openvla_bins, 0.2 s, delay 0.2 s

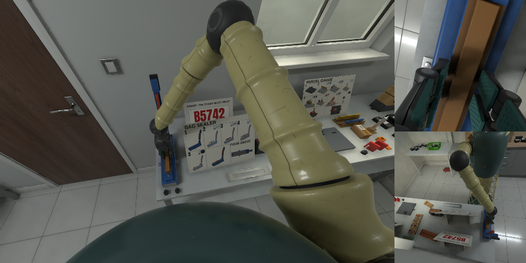R -179 127 889, 0 65 76, 98 -14 12, 35. Base. Head -8 49. Camera 848, 0 -65 -76

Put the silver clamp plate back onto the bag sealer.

129 123 120 128 128 128 81 128 128 128 128 128
